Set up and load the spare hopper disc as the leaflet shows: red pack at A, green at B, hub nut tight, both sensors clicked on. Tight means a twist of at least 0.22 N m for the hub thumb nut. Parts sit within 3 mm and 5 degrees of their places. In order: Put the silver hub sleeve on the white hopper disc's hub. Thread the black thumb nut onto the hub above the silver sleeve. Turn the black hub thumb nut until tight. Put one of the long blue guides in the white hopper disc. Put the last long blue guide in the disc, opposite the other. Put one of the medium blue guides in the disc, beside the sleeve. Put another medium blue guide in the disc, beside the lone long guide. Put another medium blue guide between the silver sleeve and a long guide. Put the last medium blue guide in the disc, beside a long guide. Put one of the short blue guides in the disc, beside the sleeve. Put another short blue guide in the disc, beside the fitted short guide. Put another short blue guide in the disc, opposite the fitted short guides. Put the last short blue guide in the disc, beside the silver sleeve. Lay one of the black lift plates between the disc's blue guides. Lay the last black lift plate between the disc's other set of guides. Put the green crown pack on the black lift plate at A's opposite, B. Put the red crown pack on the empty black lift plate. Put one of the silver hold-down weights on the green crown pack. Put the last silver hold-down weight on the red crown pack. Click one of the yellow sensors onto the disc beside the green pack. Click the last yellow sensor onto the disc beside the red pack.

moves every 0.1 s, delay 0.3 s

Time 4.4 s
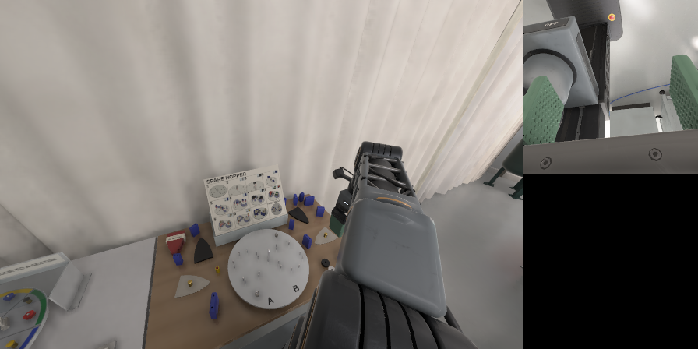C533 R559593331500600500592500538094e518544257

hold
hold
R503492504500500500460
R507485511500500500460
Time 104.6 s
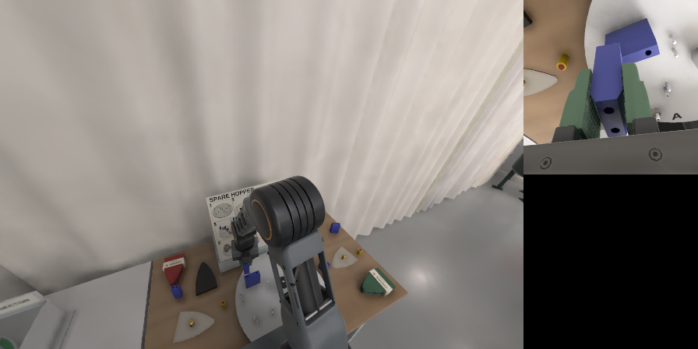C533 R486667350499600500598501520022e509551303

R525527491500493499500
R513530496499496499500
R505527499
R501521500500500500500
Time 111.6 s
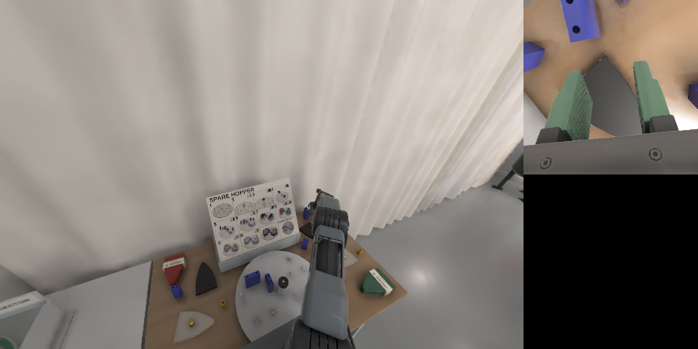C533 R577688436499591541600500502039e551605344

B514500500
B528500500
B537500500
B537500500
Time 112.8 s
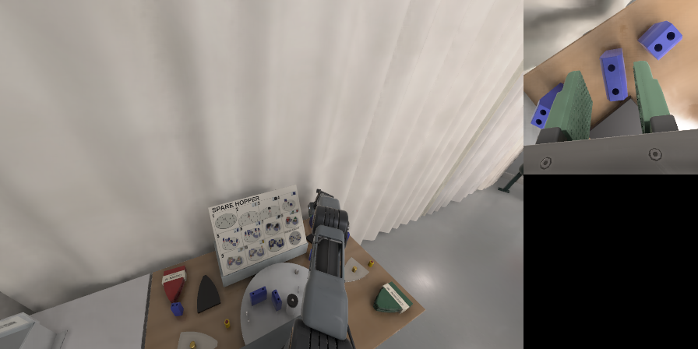C533 R577688436499591541600500502039e551605344

R501519501
R501523500
R501521499500499500500
R500518499
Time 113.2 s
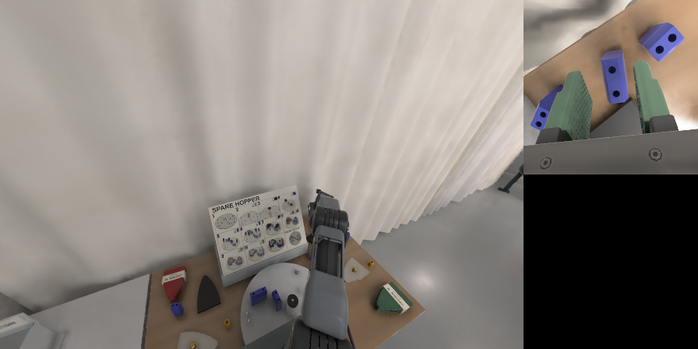C533 R577690436499591541600500502039e552606344

R500514500
R500507500
hold
R500500500
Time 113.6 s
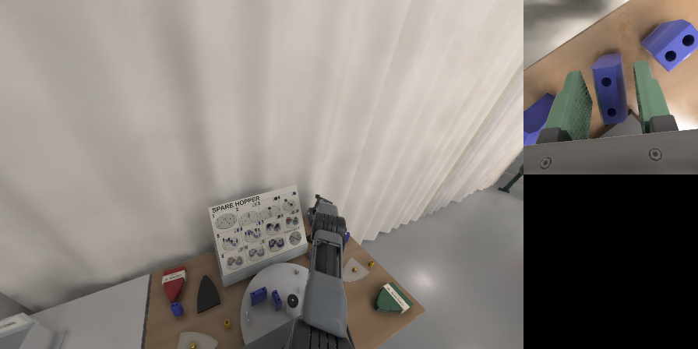C533 R577699436499591540600500503039e552613345

R500500500500500500473
hold
hold
hold
hold
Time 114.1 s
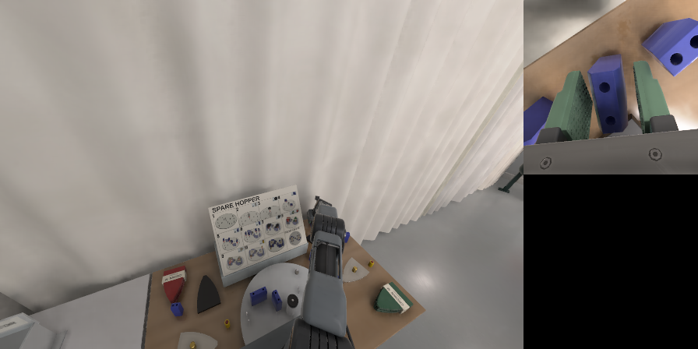C533 R577701436499591541600500503039e552615345

hold
hold
hold
R500498500
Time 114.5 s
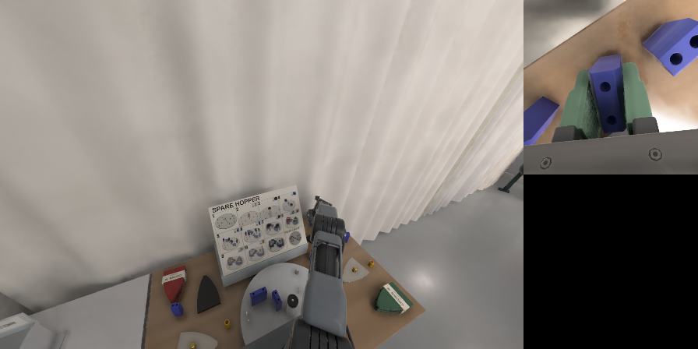C533 R577701436499591541600500503022e552615345

R500490500
R498479498
R491471491500497500500
R484468484500495500500
R482472482500495500500
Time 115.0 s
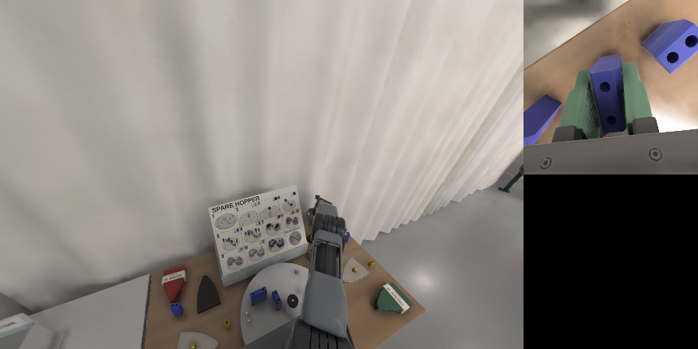C533 R577698436499591541600500503022e552613345

R483479483500496500500
R487485487499497501500
R491489491499498501500
R495495496500499500500
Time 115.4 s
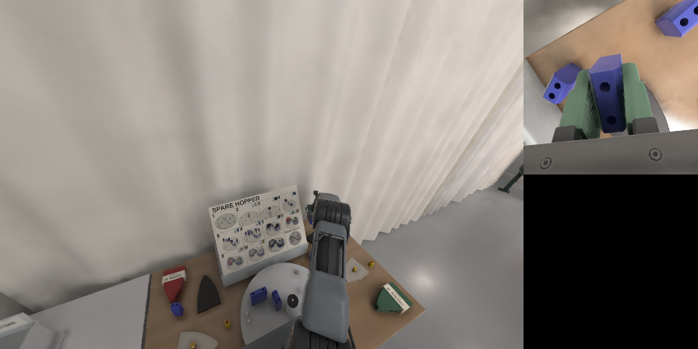C533 R571686429497591541600500509022e550596342

hold
hold
hold
hold
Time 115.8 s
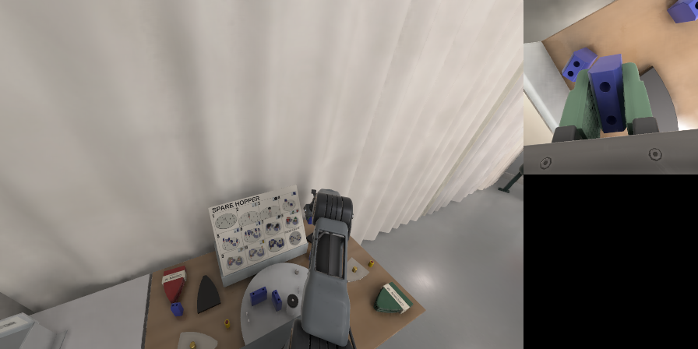C533 R567682426495591541599500511022e548588339

B494500500
B483500500
B472500500
R501498498 B462500500
B452500500
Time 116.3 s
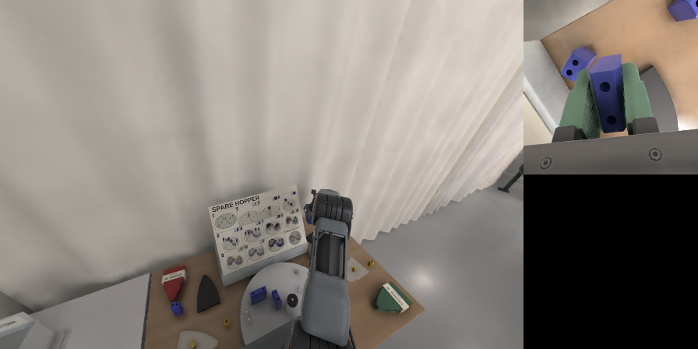C533 R567682426495591540599500511022e548588340

B445500500
B440500500
B437500500
B436500500
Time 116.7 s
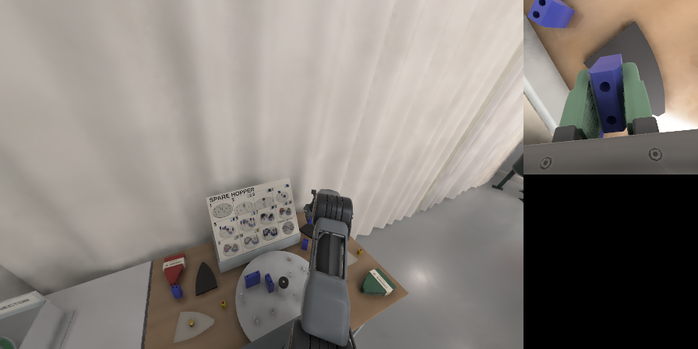C533 R567682426495591540599500511022e547588342

B437500501
B440500501
B446500500
B454500500
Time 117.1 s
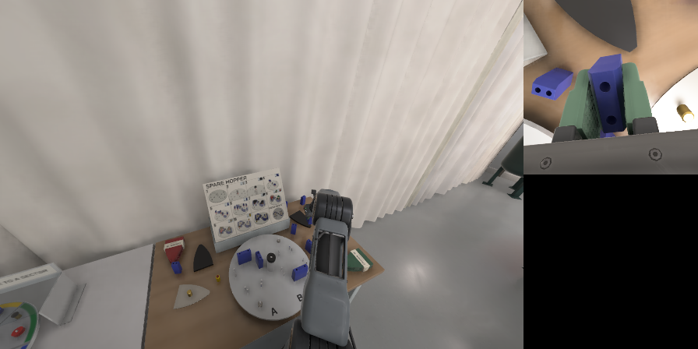C533 R567682426495591541599500511022e546588343

B464500500
B474500500
B486500500
hold
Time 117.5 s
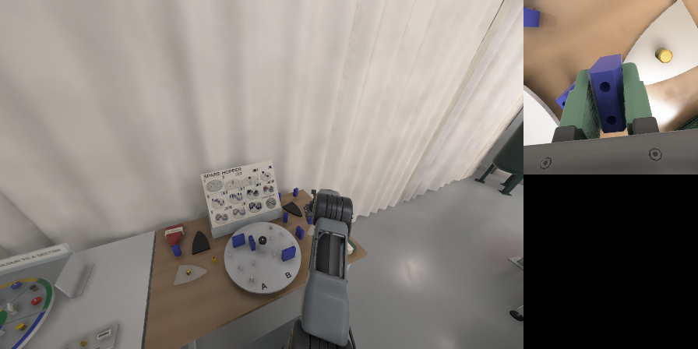C533 R567682426495591541599500511022e547588342

hold
hold
hold
hold
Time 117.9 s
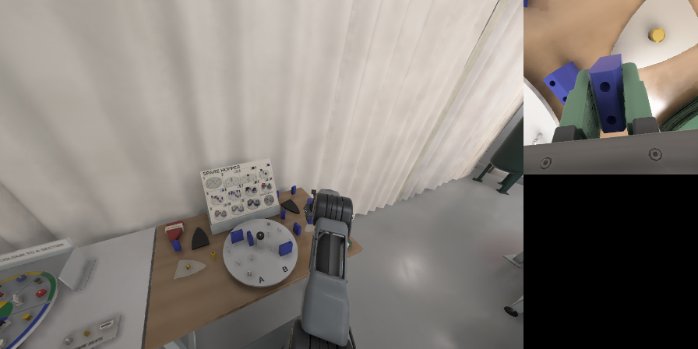C533 R567682426495591541599500511022e548588339

hold
R495493495500499500500
R489488489500497500500
R479487480500494500500
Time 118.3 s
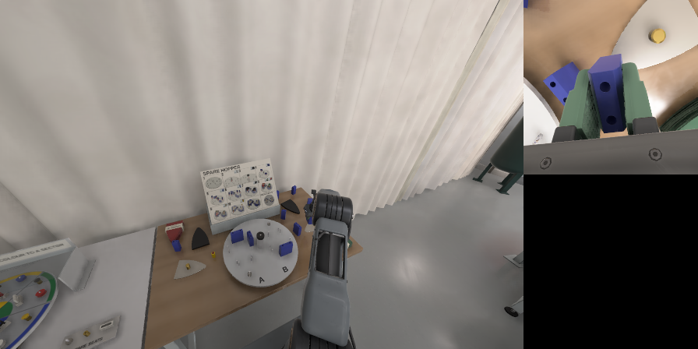C533 R567682426495591541599500511022e548588339

R470491473500491500500
R465495468500490500500
R464498466499490500500
R465501467499491500500
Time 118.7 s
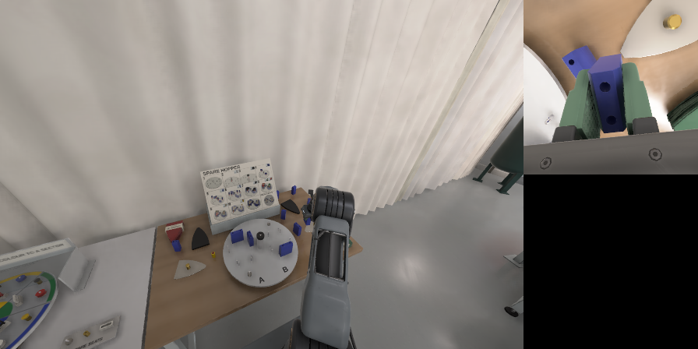C533 R560678420493591540598500518022e545581336

R469504470500492500500
R475508476500493500500
R482512482499495500500
R490514490499497501500
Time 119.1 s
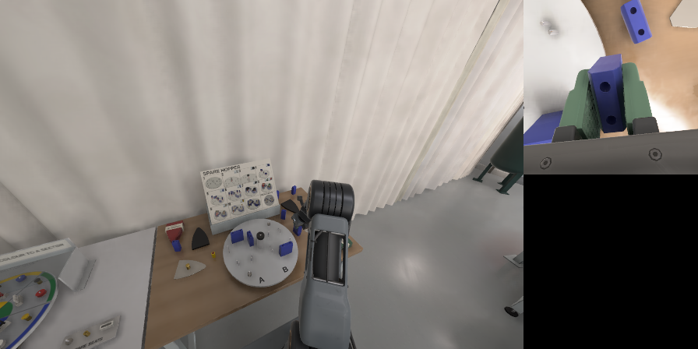C533 R545677405488591539595499532022e539570330

R497513496
R500507499
hold
hold
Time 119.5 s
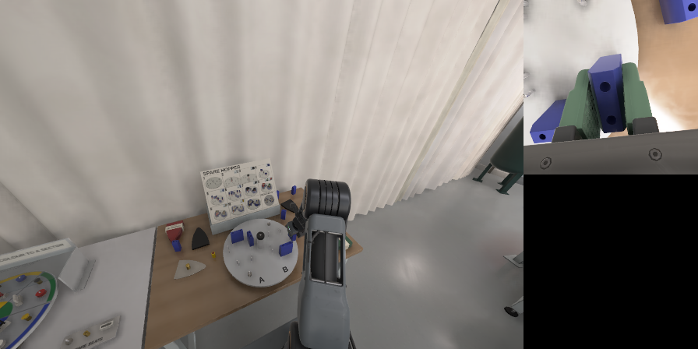C533 R538683399484591537592500538022e536569329

hold
hold
R500500500501500500500
R499502500
R500504500
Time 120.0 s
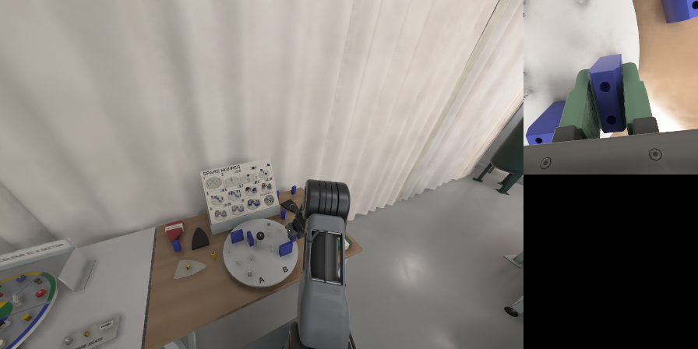C533 R538684398484591537593500538022e536570330

R500505501
R500505501
R499505500
R499506500
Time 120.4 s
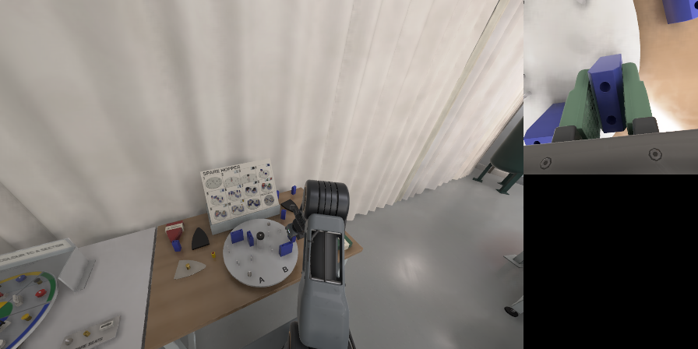C533 R538685398484591538593500538022e537570331

R499506502
R499505502
R499504501
R500505501
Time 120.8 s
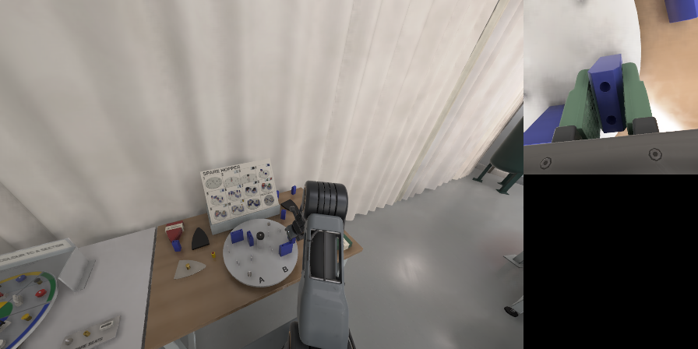C533 R538688398485591538592500538022e537572332

R500505501
R499505501
R499504501
R499505501
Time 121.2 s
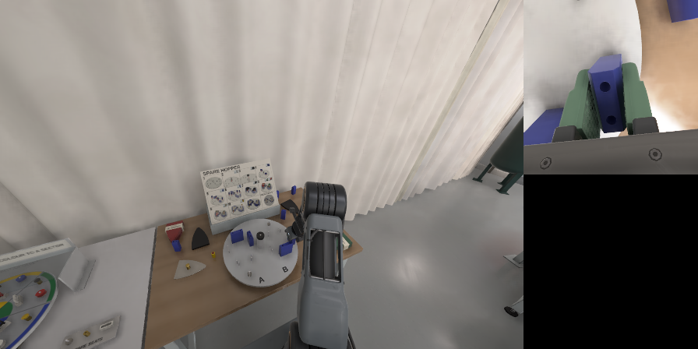C533 R538690398485591538592500538022e537573333

R499506501
R500500501500500500500
hold
hold
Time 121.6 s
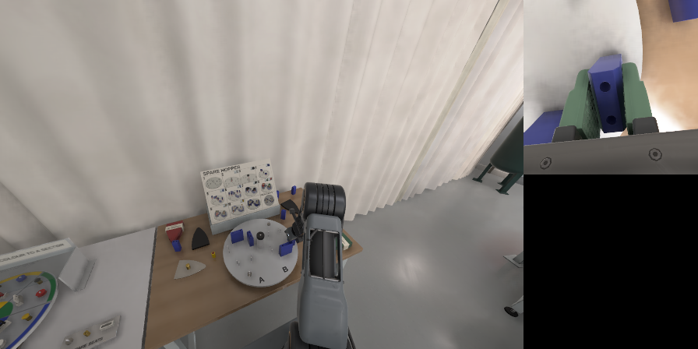C533 R538691399485591538593500538022e537574334

hold
hold
hold
R499500501500500500515
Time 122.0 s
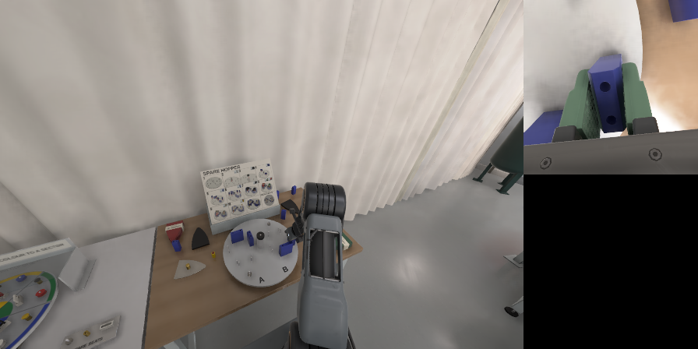C533 R538691398485591538593500538022e537574334

R499500501500500500512
hold
hold
hold
hold
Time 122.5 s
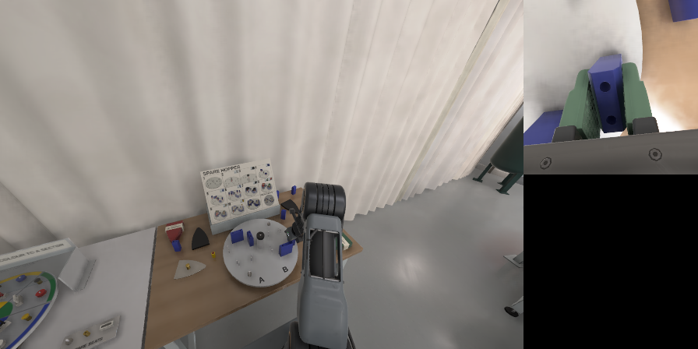C533 R538691398485591538593500538022e537574334

R500499500
R500492500
R501483500
R501473502499499500500
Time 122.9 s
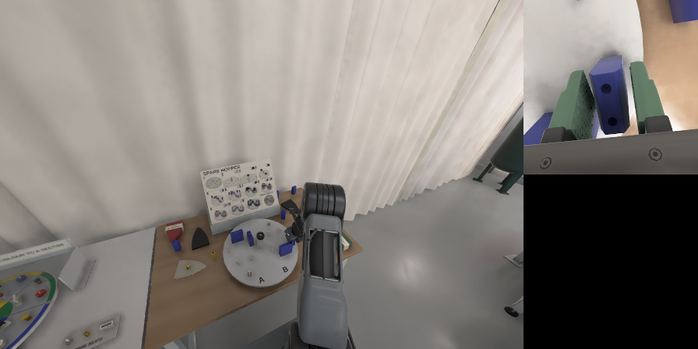C533 R538691399485591538593500538034e537574334

R502467506497498499505
R507477515493497497500
R514492524488495495500
R519503528486494493500
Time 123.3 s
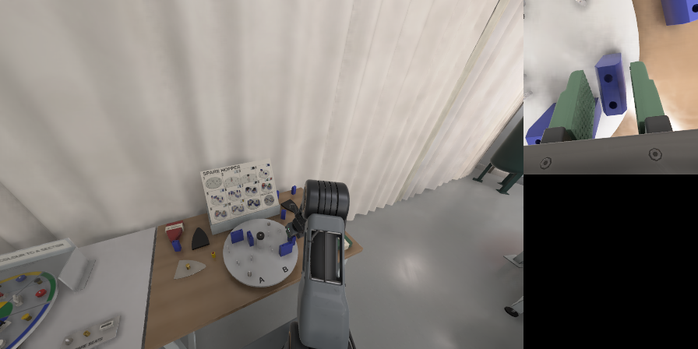C533 R538682399484592537592500539034e536570330

R520508528486494492500
R519512526487494493500
R517515525488495493500
R513518518491496494500
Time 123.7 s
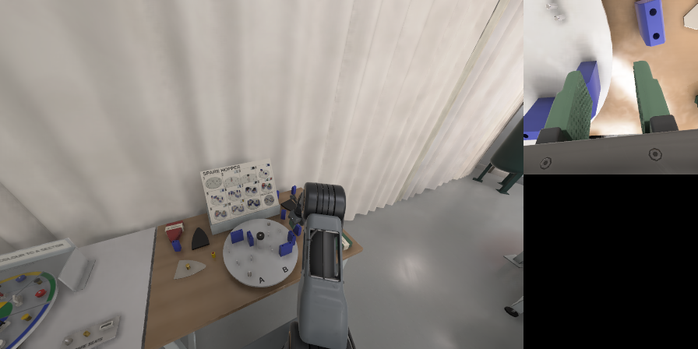C533 R544679409490598519589500546039e537574334

R507519510494497495500
R503517504
R501513502
R500507501
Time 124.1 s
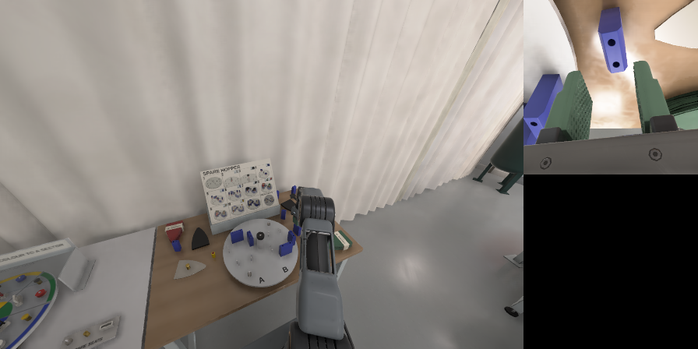C533 R551686418499600501585500552039e539593344

hold
hold
hold
R500507499
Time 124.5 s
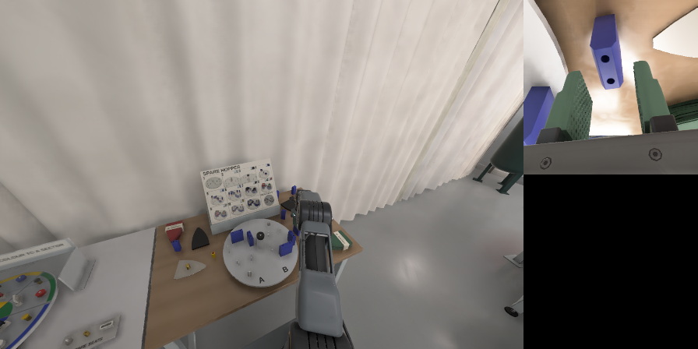C533 R552691419500600500585500553039e539599346

R500515499
R500519499
R500518500
R500515500
R500511500
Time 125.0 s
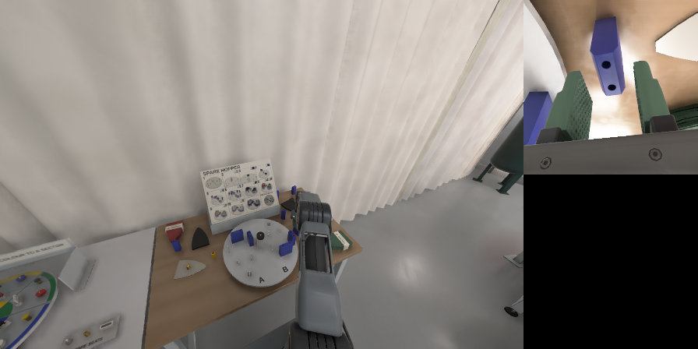C533 R552694419500600500585500553039e539601347

R500506500
hold
hold
R499500500499500500473
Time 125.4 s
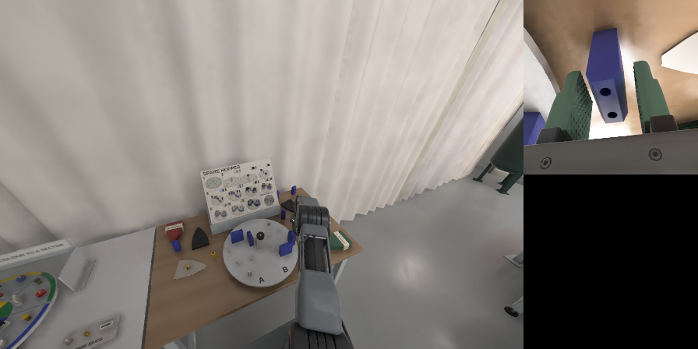C533 R552701419500600500585500553039e539606348

hold
R500500500500500500500
hold
hold
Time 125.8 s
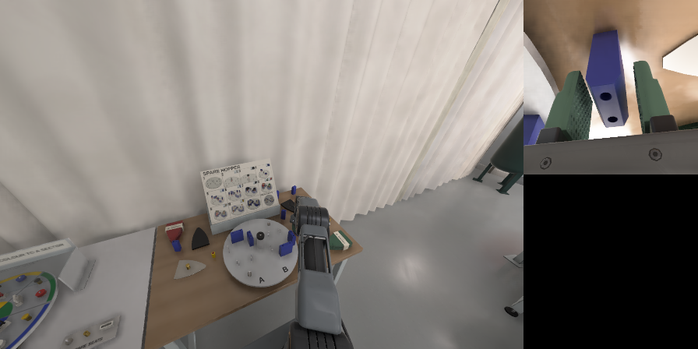C533 R551701419500600500585500553039e539607348

hold
R500498500
R500489500
R497479500
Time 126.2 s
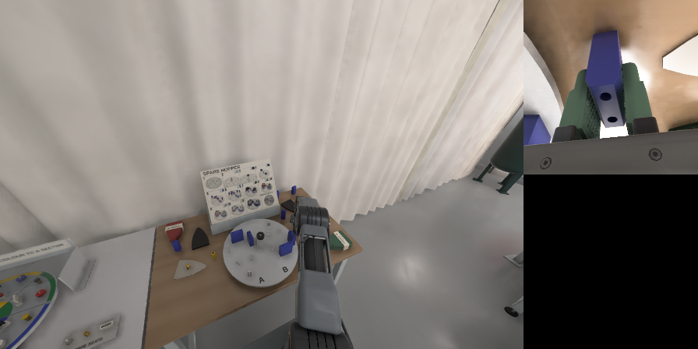C533 R552701419500600500585500553022e539607348

R485471501500502500500
R472468501500503500500
R462472496500503500500
R458479488500504500500
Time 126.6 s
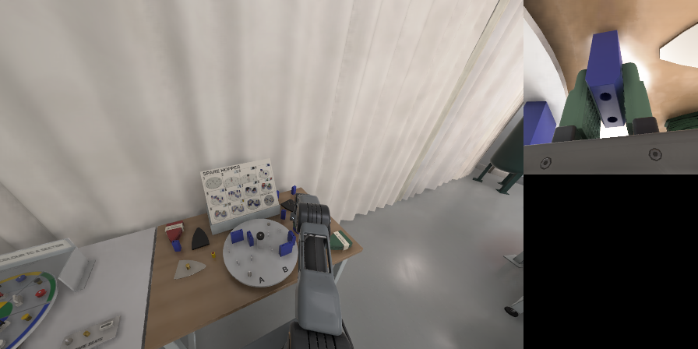C533 R550695419500600500585500552022e538603347

R461484476500504500500
R466487466499504501500
R470489459499504501500
R473491456500504500500
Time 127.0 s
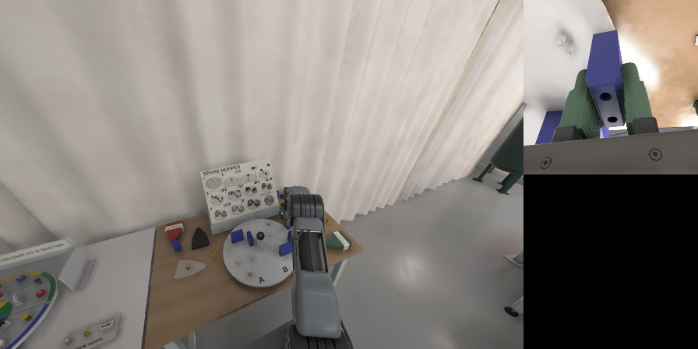C533 R533684416501600501588499548022e530591344

R477493457500504500500
R479496460499503500500
R480502468499503500500
R483507477
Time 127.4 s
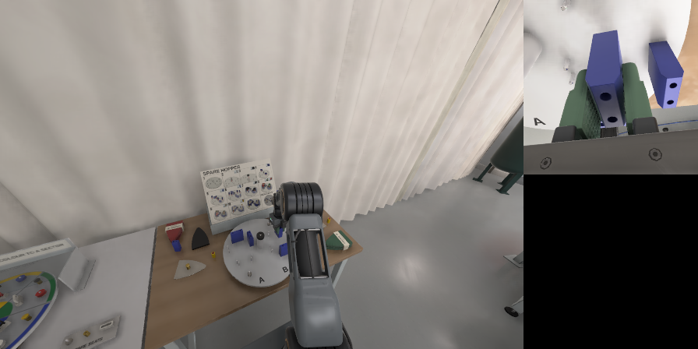C533 R520680398500600501591499542022e524575335

R490511489
R496512497
R499507500
hold
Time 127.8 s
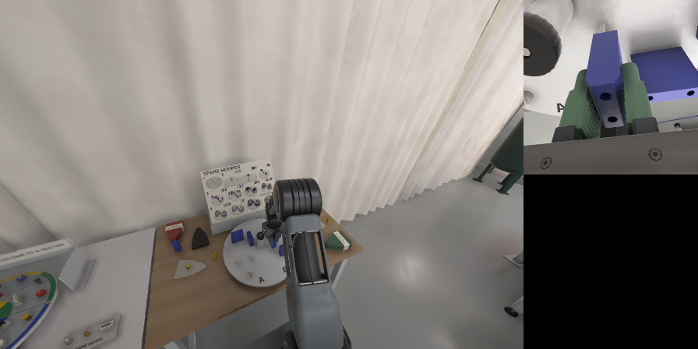C533 R512681385501600500592499539022e519567329

R500500500
hold
hold
hold
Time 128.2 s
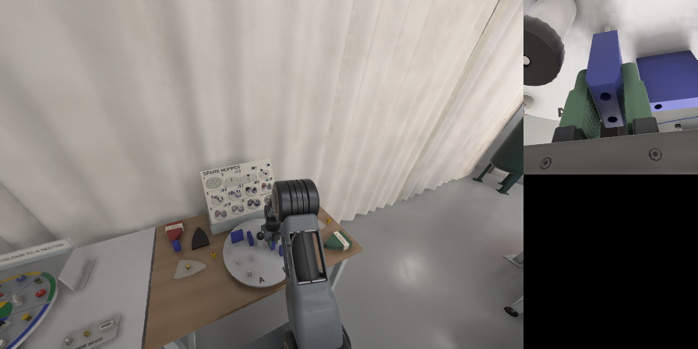C533 R512684385500600500592500539022e518569330

hold
R500501500
R500502500501501501500
R500504500
R500505500500500500500
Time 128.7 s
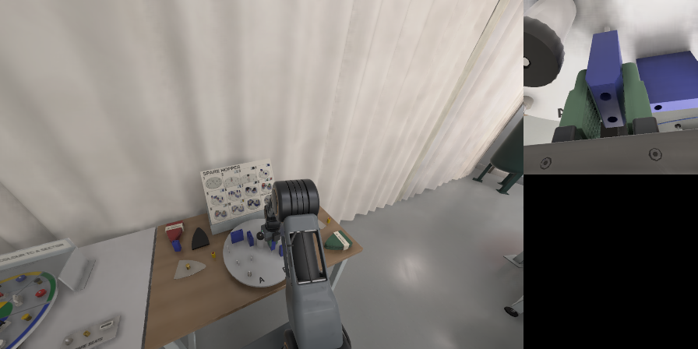C533 R512684385500600500592500539022e518569330

R500505501
R500505501
R500505500
R499506500
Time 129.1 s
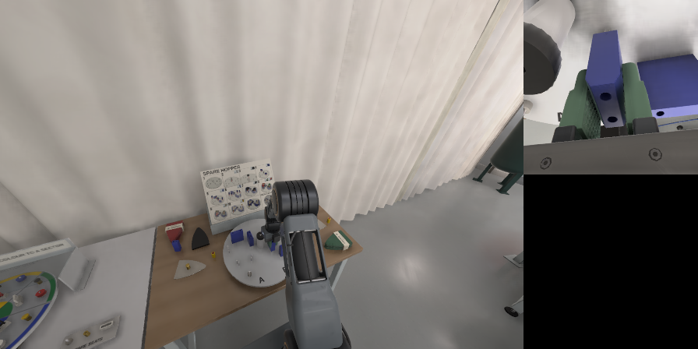C533 R512686385500600500592500538022e518570331

R499506500
R500505500
R500505500
R499504500
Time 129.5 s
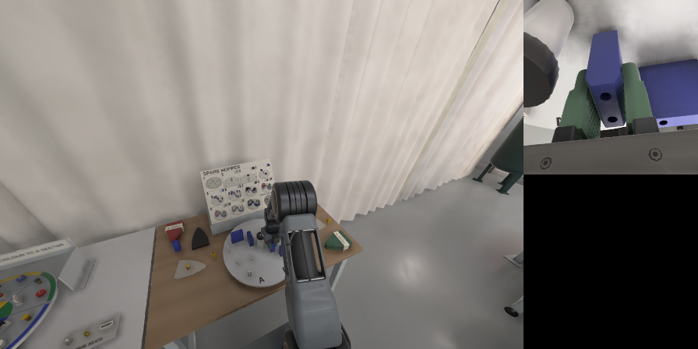C533 R512688385500600500592500538022e518571332

R499504501
R499505501
R500505501
R500505501
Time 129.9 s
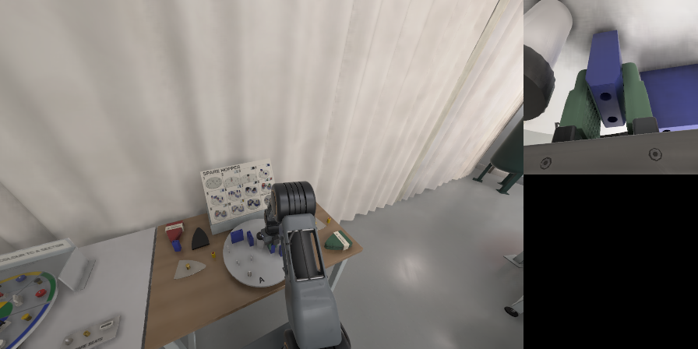C533 R511691385500600500592500538022e518573333

hold
R500500501
hold
hold
